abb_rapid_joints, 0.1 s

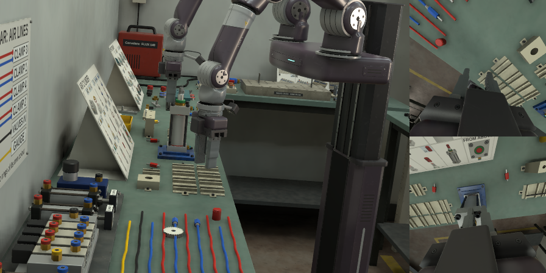R joints -6 37 35 82 0 25 16, 466 -148 184, 0 0 -100, -17 -99 0, 17. L joints 20 56 29 70 0 25 -1, 473 339 111, 0 0 -100, 34 -94 0, 39. Torso joints 925. Base. Camera 930 1868 543, -27 -93 -22, -96 26 9
T_ROB_R: MoveAbsJ [-5.8,37.4,35.1,82.3,-0.2,25.1,15.6], vmax, fine, tool0;
T_ROB_R: g_MoveTo 17.1;
T_ROB_L: MoveAbsJ [20.1,55.7,29.2,70.4,0.4,24.6,-0.6], vmax, fine, tool0;
T_ROB_L: g_MoveTo 38.7;
Set_torso [925.1];
Set_base [0.0,0.0,0.0];

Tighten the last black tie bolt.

T_ROB_R: MoveAbsJ [-5.8,37.4,35.2,82.3,-0.2,25.1,19.9], vmax, fine, tool0;
T_ROB_R: g_MoveTo 0.2;
Set_base [0.0,0.1,0.0];
